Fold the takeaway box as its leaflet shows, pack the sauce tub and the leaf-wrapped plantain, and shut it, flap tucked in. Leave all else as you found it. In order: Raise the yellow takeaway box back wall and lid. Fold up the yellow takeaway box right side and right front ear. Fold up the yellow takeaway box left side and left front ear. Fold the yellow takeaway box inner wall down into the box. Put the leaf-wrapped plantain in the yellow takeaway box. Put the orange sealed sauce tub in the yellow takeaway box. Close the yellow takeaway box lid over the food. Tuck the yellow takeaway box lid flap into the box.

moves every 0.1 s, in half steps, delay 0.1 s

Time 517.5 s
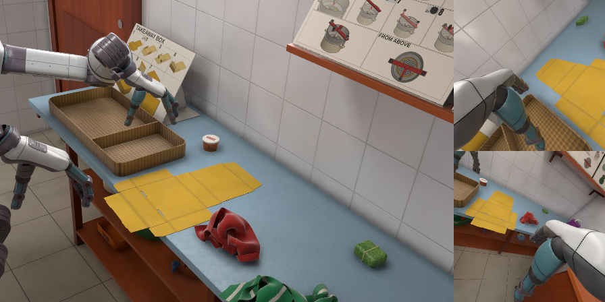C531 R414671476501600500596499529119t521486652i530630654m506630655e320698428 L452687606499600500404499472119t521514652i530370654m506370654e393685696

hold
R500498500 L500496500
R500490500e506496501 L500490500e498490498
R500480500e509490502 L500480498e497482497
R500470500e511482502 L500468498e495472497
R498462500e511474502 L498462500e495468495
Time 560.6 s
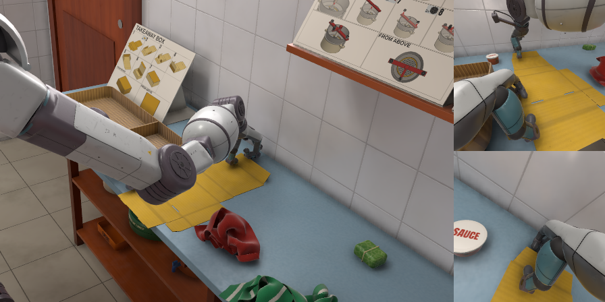C531 R529725617495600496579507560028t524524633i525591635m508554593e475663494 L456726570530586458419501442028t525475633i524408635m508446593e308677615

Re529470494
Re535460492
R504504501e534460495 Li499498502
Re534458495
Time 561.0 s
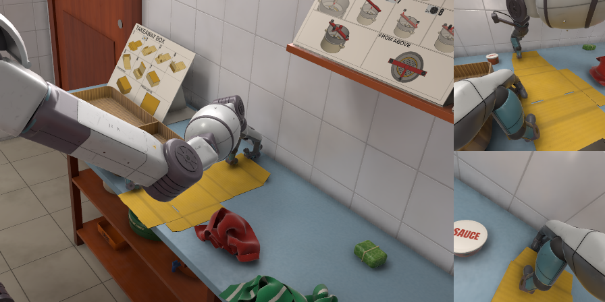C531 R529725617495600496579506561028t524524633i525591635m508554593e479658493 L456726570530586458419501442028t525475633i524408635m508446593e308677615

Re532458497
R502502500 Lt497501501
Lt497501500
hold
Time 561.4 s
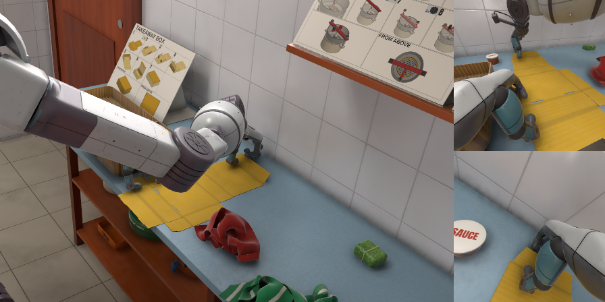C531 R529725617495600496579506561028t524524633i525591635m508554593e485651492 L456726570530586458419501442028t525475633i524408635m508446593e308677615

hold
hold
R493502497t500503500i500496500
R486502493500500498500t500504500i500495500 Li498497502
R485500487502500498500t500505500i500495500e507502476 Lt497499501
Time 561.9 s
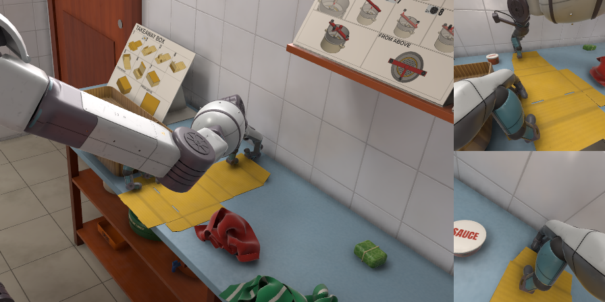C531 R529725617495600496579507561027t524525633i525591635m508554593e485651492 L456726570531586459419501442028t525476633i525409635m508446593e308677615

R492498481503500497500t500504500i501495500e512500469 Li498496502
R506492470503500495500t500503500i501495500
R514494460505500495500t500503500i501495500
R525494454503500495500i500500499
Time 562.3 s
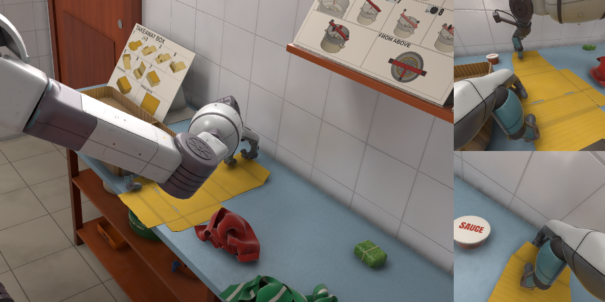C531 R527724613498600498579503561019t524530633i526584636m508554593e487651485 L456726570531586458419501442028t525475633i524408635m508446593e308677615

R528496451502500498500t500503500i500501499 Lt498500501i499497501
R531498454t500503500
R534498458t500504500
R529498465 Lt499501501
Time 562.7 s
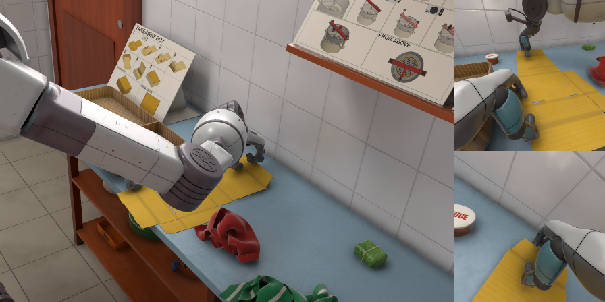C531 R532722603501600500580500561016t524533633i526585635m508554593e490652475 L456726570530586458418501442027t524475633i525408635m508446593e308676616

R523496475t500503500
R519498482e510492479 Lt499502502
R514498487e507492486
R509500494e505494493 Li498498502
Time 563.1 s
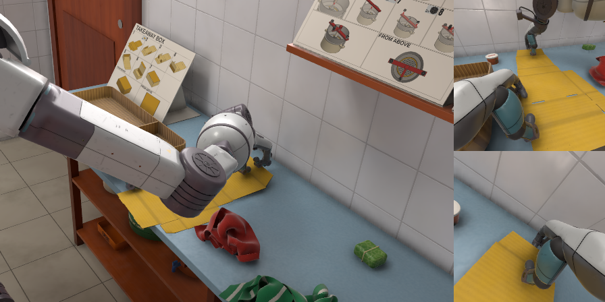C531 R537721597500600500580500561012t525537633i526585635m508554593e491651469 L456726570530586458418501442028t524475633i525408635m508446593e308677616

Lt499502502
R502502502t500501500
R502498502502500500500
R498472498507500492500
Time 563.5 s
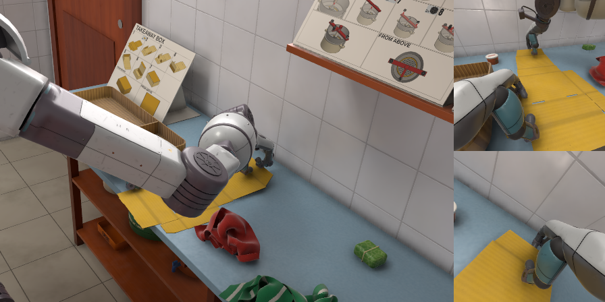C531 R538721596500600500580500561012t525537633i526585635m508554593e492650469 L456726570530586458418501442028t524475633i524408635m508446593e308676616

R492446493511500485500t499501500
R486432491513500483500
R482432485513500485500e508490453
R471428482515500482500t500501500e509492445 Lt499502502
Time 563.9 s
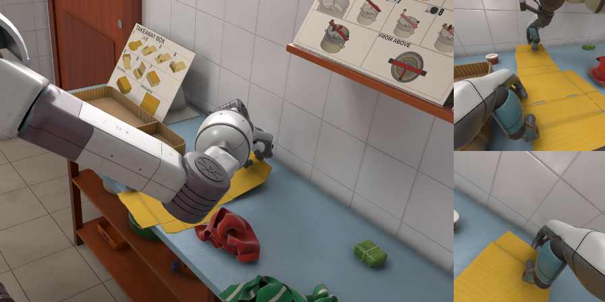C531 R537711595508599506579490560011t524538633i526585635m508554593e493649462 L456726570530586458418501442028t524475633i524408635m508446593e308676616

R463420473516500478500e505494438
R449420462516500478500e499502431
R441418455517500476500t500496500e496502427
R429430448517500476500t500501499i500496499m500500499e492506424
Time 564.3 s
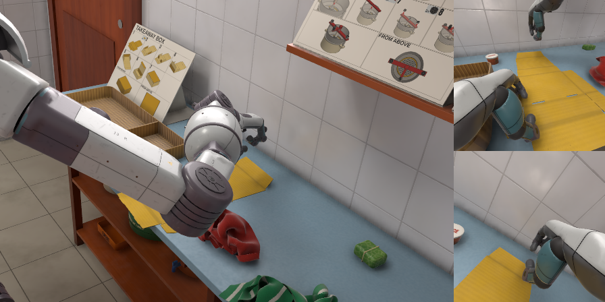C531 R530695590523596517576472558010t524539633i526585635m508554593e494648450 L456726570530586458418501442028t525475633i525409635m508446593e308676616

R423440445518500478500t500498500i500499500m500501500e486510425 Lt499502502
R419452440518500478500t500502500i500496500e480512427
R415462437516500478500t500502501i500496501m500500501e476516429
R409484432516500478500e471522431
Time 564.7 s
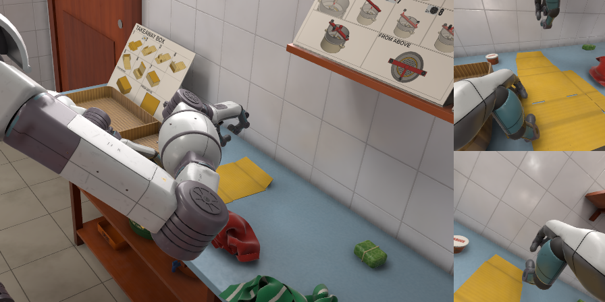C531 R515680579538588529570452553010t524538633i526583635m508555593e491650434 L456726570530586458418501442028t525475633i524408635m508446593e308676616

R407498432516500478500i500495500e465526434
R405510431514500479500t500502500i501495500e459530435 Li499497501
R407514430514500479500i501495500e456530440
R409530432514500479500t500503499i501495500e452534441
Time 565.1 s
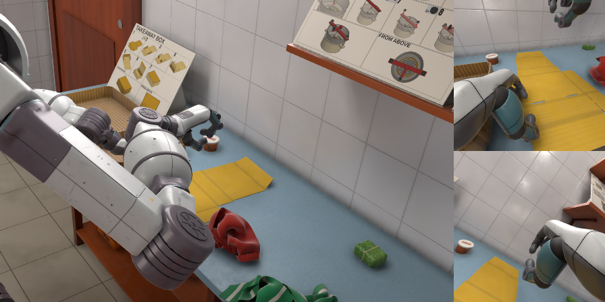C531 R497677565550577539562437547005t524540634i526576635m508554593e485654420 L456726570530586458418501442028t525475633i525408635m508446593e308676616

R412546435516500478500t500503500i500495500e447538446
R417562440516500478500t500503500i500495500e445540453
R422574443516500478500t500503500i500495500e444540459
R429584448516500478500t500504500i501495500e444540467
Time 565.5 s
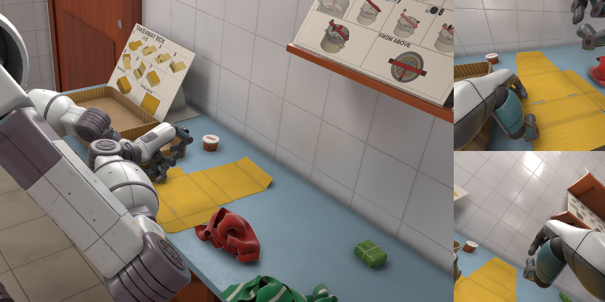C531 R479684552561564546551423539000t524544634i527570636m508554593e475661409 L456726570530586458418500442028t525475633i525408635m508446593e308676616

R436588452514500481500t500504500e446540477 Lt499503502
R454576465511500485500t500504500e458532487
R469558478506500490500t500504500i500499500e472524496
R486532493503500495500t501504498i501495498m500500499
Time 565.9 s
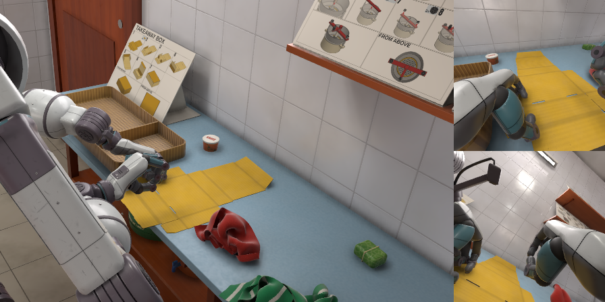C531 R467698542568551552541414531000t524548634i528566636m508554593e465668403 L456726570530586458418500442028t525475633i525408635m508446593e308676616

R496516499t502510494i502489494m500500496 Li498498502
Rt501507496i501492496
Rt500503498i500497498m500500496 Lt498503502
Rt500500499i500499499m500500496
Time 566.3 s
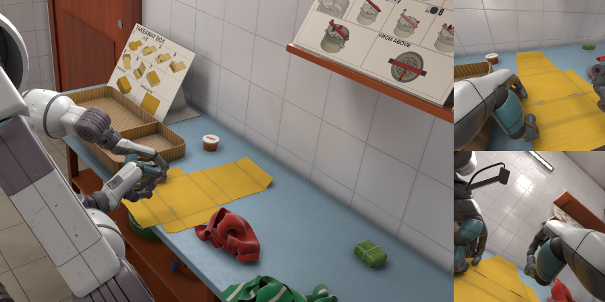C531 R465702541570548553538412529000t524550633i529564635m508554590e463670403 L456726570530586458418500442028t525475633i525408635m508446593e308676616

R514498509497502505500t500498500i500502500m500500498
R537492527492504512500t500489501i498513501m500500501
R564488548486506519500t500480501i497519500m500500505
R581486562479506527500t500481499i497521499m500500503e540486542 Lt498503501
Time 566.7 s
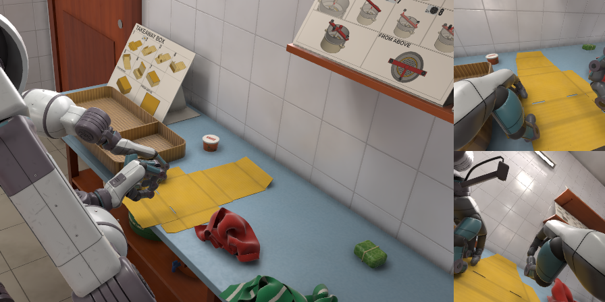C531 R468702543569552551542414531000t524546633i528568636m508554587e464670404 L456726570530586458418501442028t525475633i524408635m508446593e308676616

R589486573478506531500t500486501i498517500m500500503e549482555
R590486577479506533500t500492500i499510500m500500502e551482565
R589490579477506534500t500496500e548484571 Li498497501
R589492581477504534500t500499499i500500499e548480578
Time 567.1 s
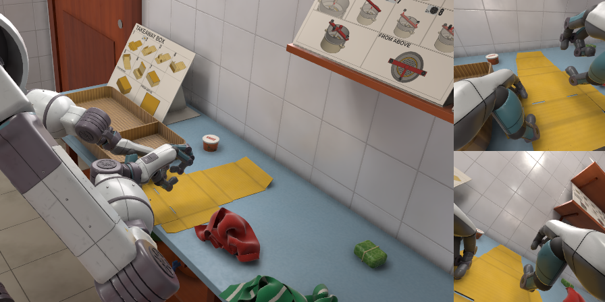C531 R484700556559571540559429539027t524526634i525591635m508554592e472667415 L456726570530586458418501442028t525476633i525409635m508446593e308677616

R588494583478502531500i500499500e546476582
R586500584480500531500e545474584
R584506586480500531500e540476590
R581512589480500531500e535478597
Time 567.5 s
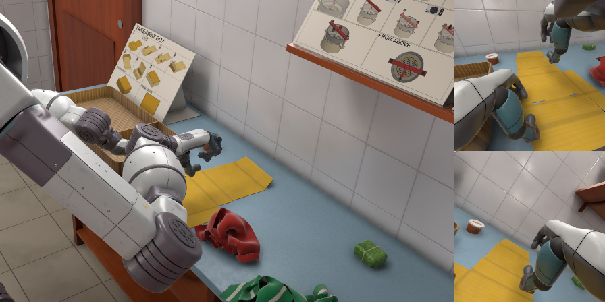C531 R501700572542587527573450547028t524525633i525592635m508554592e482663431 L456727570530586458418501442028t525476633i525409635m508446593e308676616

R577516590482500531500e530476602 Lt498502502i498497502
R575524590482500529500e523476606
R575528590482500529500e516476611
R575534590482500529500e511476616
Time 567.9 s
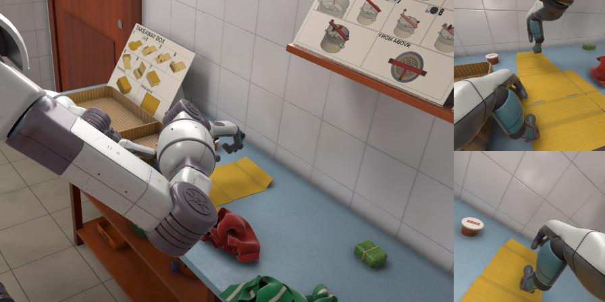C531 R515704589523596514581473552028t524525633i525591635m508554592e488658452 L456726570530586458418501442028t525476633i525408635m508446593e308677616

R569542583484500528500e505476616
R563548572485500526500e495478610
R551554556486500521500e488482597 Lt499503503
R540558541487500517500
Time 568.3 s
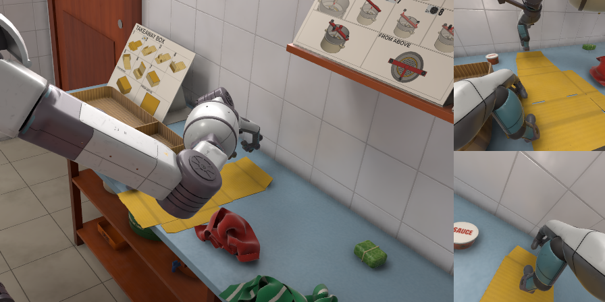C531 R528712605504600502584496554028t524525633i525591635m508554592e489653475 L456726570530586458418501442028t525476633i525408635m508446593e308677616

R524562524492500512500
R508556508
R495544495
R483524487501500496500 Lt498503502
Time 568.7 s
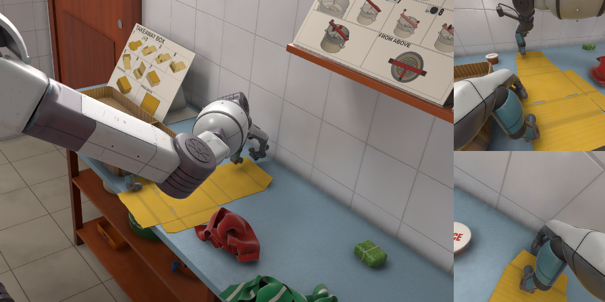C531 R533722611494600496584507554028t524525633i525591635m508554592e485653488 L456726570530586458418500442028t525475634i525408635m508446593e308676616

R478506484503500495500
R476500483505500493500
R476496483505500493500 Li498496502
R477490487503500495500e506504470
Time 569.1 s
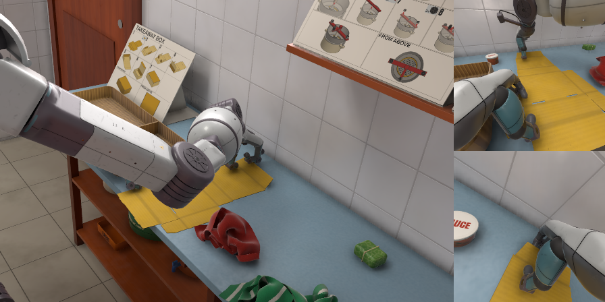C531 R529725608497600498584503554028t524525633i525591635m508554592e485656482 L456726570530586458418500442028t525475634i525408635m508446593e308676616

R479486488502500498500e509500474
R479490486e506500478
R481496488500500500500m500500501 Lt498503501
R486500491i500496498
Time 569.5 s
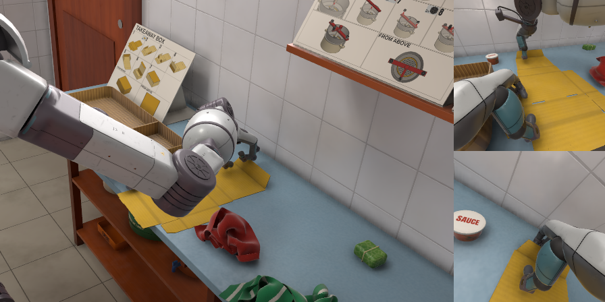C531 R524721605500600500584500554030t524525633i524595636m509554593e486657477 L456726570530586458418500442028t525475634i524408635m508446593e308676616

R490504494i501495498
Ri501493497
Ri501492497m500501501
Ri501491497
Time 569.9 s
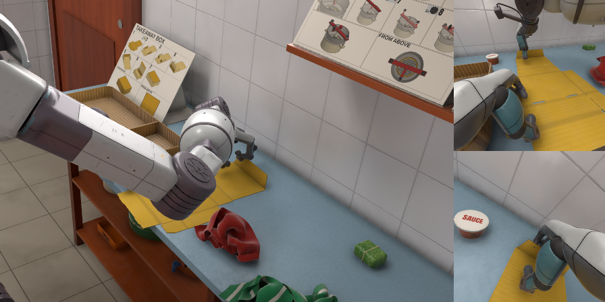C531 R522720604501600500584499554030t524525633i524596636m509554592e486657475 L456726570530586458418501442028t525476633i525408635m508446593e308676616

Ri501491497
R498508498i501490497m500501502
R493506497500500500500i501489496
R486508493502498498500i502488496m500501503
R479512488507498492500
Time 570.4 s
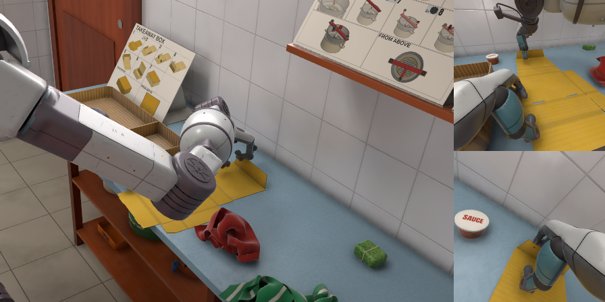C531 R522720604502600500584498554029t524525633i524594635m509554592e486658474 L456726570530586458418501442028t525476633i525408635m508446593e308677616

R479514490510498488500i501491497m499502503
R507510503505500495500
R541500520495500507500i500497499m500500499
R564500523489500517500i500500501e515464550
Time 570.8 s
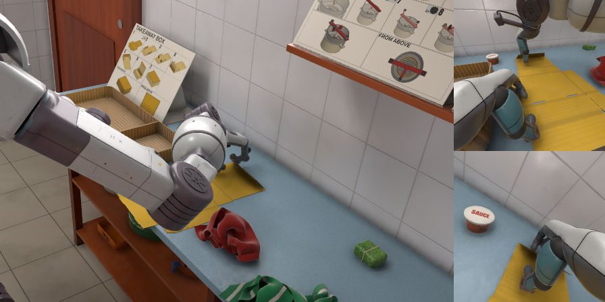C531 R521721603507600504584492554025t524525633i526584632m508555594e485659473 L456726570531586459419501442028t525475633i524408635m508446593e308677616

R570506509488500519500i499506502m500499500
R568510483489500517500i499507503
R562510458491500514500
R553506443494500511500
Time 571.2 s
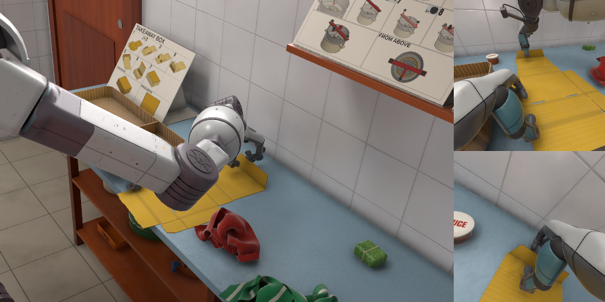C531 R533721603495600496583506555027t524525633i525590635m508554593e488653478 L456726570531586458418501442028t525476633i525408635m508446593e308677616

R545502445496502509500
R532502458495500507500i500501500
R520504471497500505500e511488483 Lt498502502
R512502487
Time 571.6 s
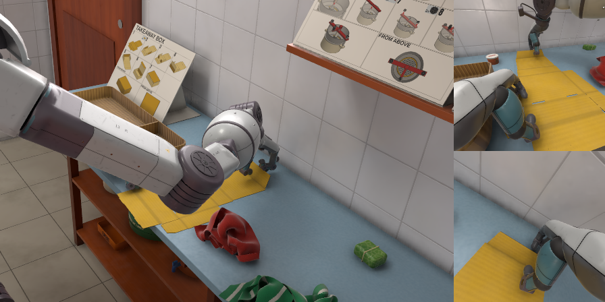C531 R541721593489599493583513554028t524525633i525591635m508554593e491651473 L456726570530586458419501442028t525476633i525408635m508446593e308677616

R505502495
hold
hold
hold
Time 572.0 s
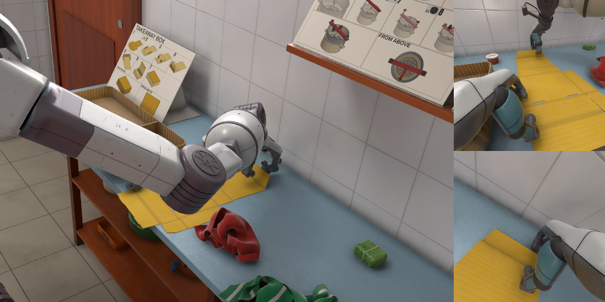C531 R541721592489599493583513554028t524525633i525592635m508554593e491650472 L456726570530586458418501442028t525475633i524408635m508446593e308676616

Rt500503500i500496500
Rt500505500i500495500
Ri500495500 Lt498502501
Rt501504500i501495500 Li498495502
Ri500495500
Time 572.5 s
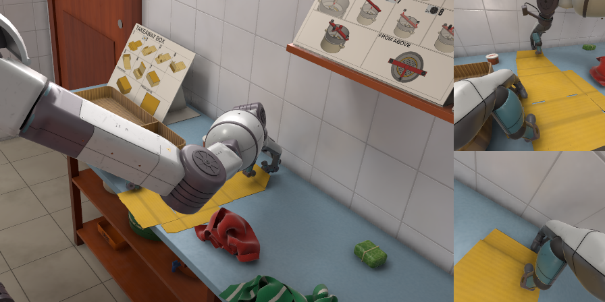C531 R541721592489599493583513554021t524529633i525587635m508554593e491650472 L456726570530586458418501442028t525475633i524408635m508446593e308676616

Rt500502500i500495500
Rt500502500i501495500
Rt500503500i501495500
Rt500503500i501495500
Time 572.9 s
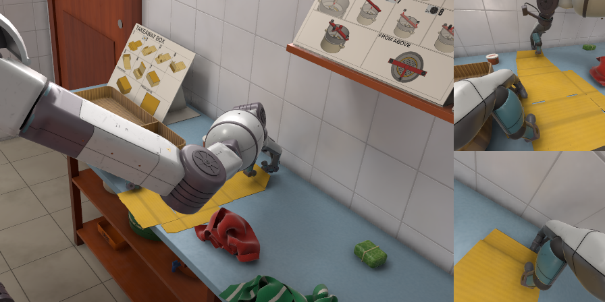C531 R541721592489599493583513554014t524533633i526580635m508554593e491650472 L456726570531586458419501442028t525475633i524408635m508446593e308677615

Rt500504500i501495500
Ri500495500
Rt500504500i500495500 Lt498502501
Ri500495500
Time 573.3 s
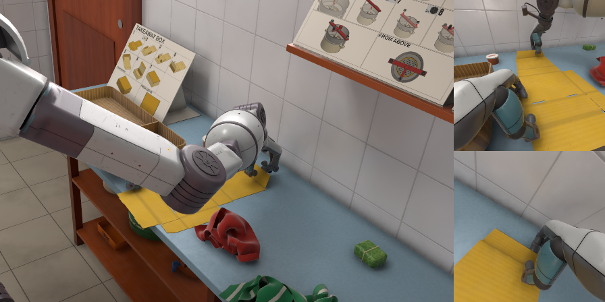C531 R541721592489599493583513554008t525536633i527574635m508554593e491650472 L456726570531586458419501442028t525475633i524408635m508446593e308677615

Rt500504500i501495500 Li498496502
Rt500504500i501495500
Rt500505500i501495500 Lt498502501
Rt500505500i500498500
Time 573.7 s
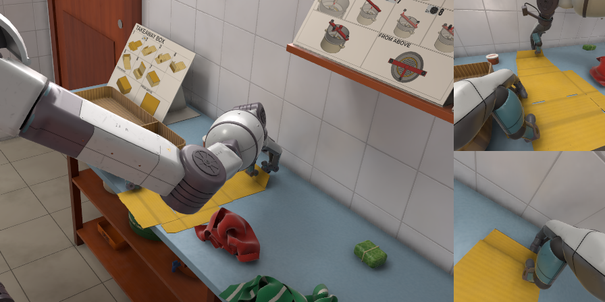C531 R541721592489599493583513554000t525541633i528568636m508554593e491650472 L456726570531586459419501442028t525475633i524408635m508446593e308677615

Rt500505500i500501500
Rt500505500 Lt498503501
Rt500505500
Rt500502498i500496498m500500499
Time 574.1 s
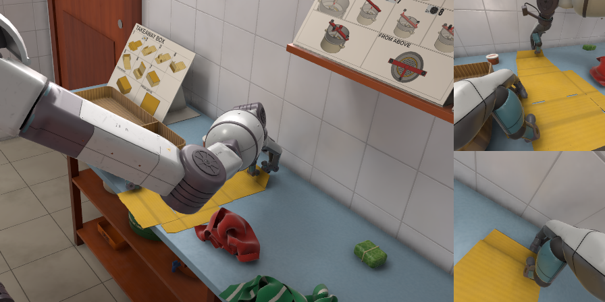C531 R541721592489599493583513554000t524546634i528569636m508554593e491650472 L456727570531586459419501442028t525476633i525408635m508446593e308677615

R498504500502500498500t501508495i502488494m500500497 Lt498503501
R494502501503498495500t502514491i503483490m500499496
R491500506505496493500t502517490i503484490m501500496
R489500517506494490500t502518490m501500496 Li498495502
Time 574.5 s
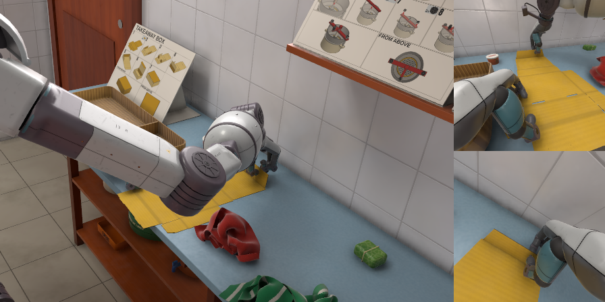C531 R540721592491599494583511555000t525546633i529565634m508554590e491651471 L456727570531586459419501442028t525476633i525408635m508446593e308677615

R488502529506490490500i502487492m500500496
R488502537507486492500m500500496 Lt497504500
R488502539505486495500m500500496
R491502533503488495500 Li498496503
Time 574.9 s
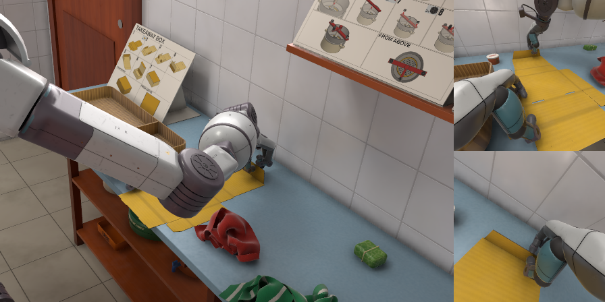C531 R538721597497600498579504561000t525547633i529564634m509554585e490652471 L456727570531586459419501441030t526477632i525408634m508446593e307677615

R493502526502490498500m500500496 Lt497503501
R497502515
R500502508 Lt497503501
Ri502487492m500501498 Li498497503
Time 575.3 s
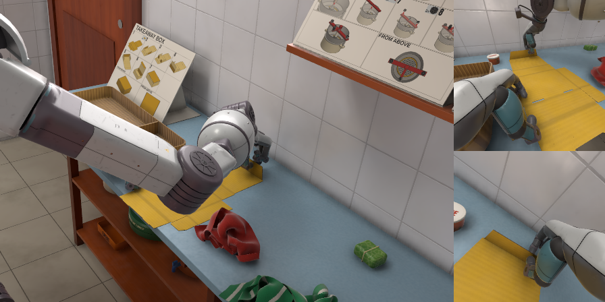C531 R536720602499600498576502565000t525547633i528564634m509554580e489652474 L456727570531586459419501441032t526479633i524408634m508446593e307677615

hold
Lt496503500
R502500500502498498500 Lt496503500
R498486498505498495500 Lt497504500
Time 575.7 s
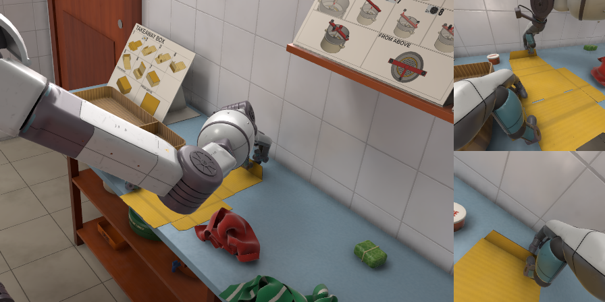C531 R536720602499600499576502565000t525547633i529564634m509555579e489652474 L456727570531586459419501441032t526479633i524408635m508446593e307677615

R495470497510498490500 Lt497503500
R491452496514498487500 Lt497504500i498496504
R486442491513498485500e510496453 Lt498504500
R481432486513500485500e512492450 Lt499504500
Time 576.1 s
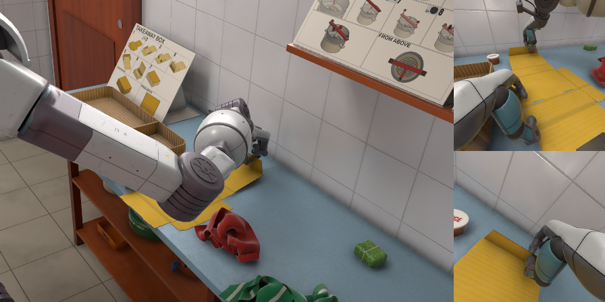C531 R535713601506600506575492565000t525547633i529564634m509555579e490653469 L456727570531586459419501441033t525480633i525408635m508446593e307677615

R477432480513500483500e509496445 Lt500504500i498496503
R467428472517500482500e504502436 Lt501504500
R455422463518498480500e500504424 Lt502505500
R445420453520498479500e495506419 Lt502505500
